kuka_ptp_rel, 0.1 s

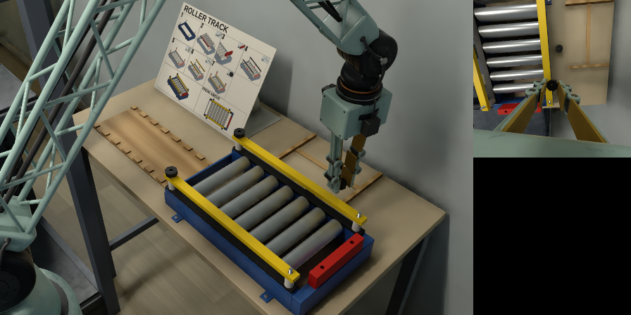R joints 17 31 104 1 44 -95, 736 -213 169, 0 1 -100, 98 -21 0, 28. Torso joints 55. Camera -42 -694 990, 52 55 -65, 73 -68 0

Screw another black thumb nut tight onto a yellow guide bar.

PTP_REL {A1 1.15, A2 0.05, A3 -0.08, A4 -0.13, A5 -0.06, A6 -8.18}
GRIP(19.0)
